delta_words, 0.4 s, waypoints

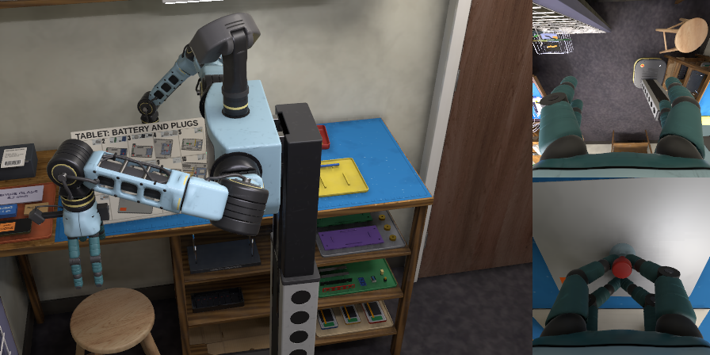R -399 1346 1974, -5 100 0, 99 5 16, 5, tips 19 -9 129, 19 12 130, -19 4 130, -19 -6 130. L -336 887 958, 0 100 0, -16 0 99, 112, tips 19 66 131, 19 -66 131, -19 -66 131, -19 66 131. Base. Camera 2227, 0 59 81, 100 -1 0

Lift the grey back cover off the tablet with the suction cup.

R right 3 down 2 tipnear 1 tipleft 5 close 5t500522487i500466477m500467474r500534475 L left 1 away 1 tipaway 0 B500500500
